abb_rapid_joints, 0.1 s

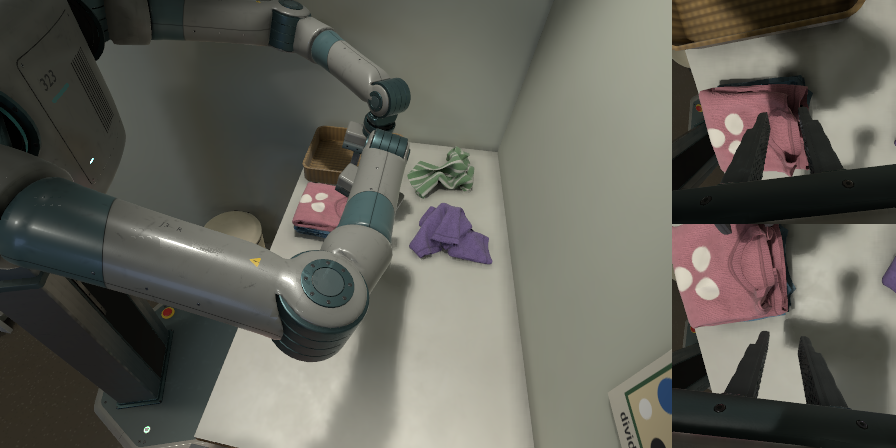R joints 72 23 -87 92 -94 79 -164, 574 -21 107, -15 21 -97, 77 -59 -25, 36. L joints 75 23 -90 83 85 -93 -49, 606 122 107, -21 7 -98, 92 -32 -22, 36. Torso joints 779. Base. Camera 460 -602 772, 8 67 -74, 99 -13 -1
T_ROB_R: MoveAbsJ [72.0,22.8,-86.9,91.7,-94.3,78.6,-164.4], vmax, fine, tool0;
T_ROB_R: g_MoveTo 36.3;
T_ROB_L: MoveAbsJ [75.3,23.2,-89.7,83.3,85.2,-92.5,-48.8], vmax, fine, tool0;
T_ROB_L: g_MoveTo 36.1;
Set_torso [778.9];
Set_base [0.0,0.0,0.0];

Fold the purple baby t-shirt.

T_ROB_L: MoveAbsJ [74.8,26.7,-89.2,85.8,85.2,-92.4,-47.6], vmax, fine, tool0;
Set_base [0.0,0.0,-1.9];
